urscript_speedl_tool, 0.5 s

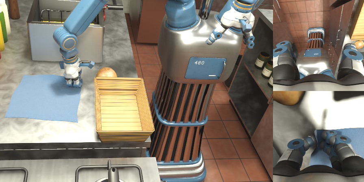R -153 798 1013, 17 98 14, -9 16 -98, 9, tips 0 -16 116, 15 16 118, -15 14 118. L 388 488 926, 0 100 0, -99 0 -12, 115, tips 0 72 116, 15 -71 117, -15 -71 117. Camera 825, 8 63 77, 99 -12 0

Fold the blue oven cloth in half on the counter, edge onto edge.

speedl(in_tool([0.000, 0.001, 0.000, 0.00, 0.00, 0.02]), a=5) # right
rq_move(255) # right
set_thumb([0.000, 0.015, 0.000]) # right
set_index([0.000, -0.014, 0.002]) # right
set_middle([0.000, -0.009, 0.000]) # right
speedl(in_tool([0.000, 0.000, 0.000, 0.00, 0.00, 0.00]), a=5) # left
rq_move(0) # left
set_thumb([0.000, 0.000, 0.000]) # left
set_index([0.000, 0.000, 0.000]) # left
set_middle([0.000, 0.000, 0.000]) # left
